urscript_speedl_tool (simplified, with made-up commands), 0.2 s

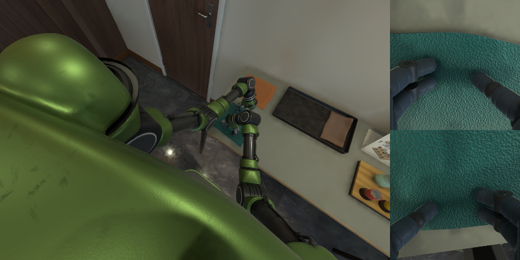R 215 790 363, 2 100 -1, 74 -2 -67, 41, tips 0 -28 144, 12 30 146, -12 32 146. L 328 789 492, -1 100 1, 75 2 -67, 39, tips 0 27 144, 12 -29 146, -12 -29 146. Base. Head 37 65. Camera 808, 0 91 42, 100 0 0

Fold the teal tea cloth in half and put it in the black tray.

right: speedl(in_tool([0.000, 0.000, 0.000, 0.00, 0.00, 0.00]), a=5)
right: rq_move(227)
right: set_thumb([0.000, 0.023, -0.006])
right: set_index([0.000, -0.024, -0.004])
right: set_middle([0.000, -0.024, -0.002])
left: speedl(in_tool([0.000, 0.000, 0.003, 0.00, 0.00, 0.00]), a=5)
left: rq_move(228)
left: set_thumb([0.000, -0.024, -0.006])
left: set_index([0.000, 0.024, -0.005])
left: set_middle([0.000, 0.023, -0.004])
set_base([0.000, 0.000, 0.00])
set_head([0.00, 0.00])
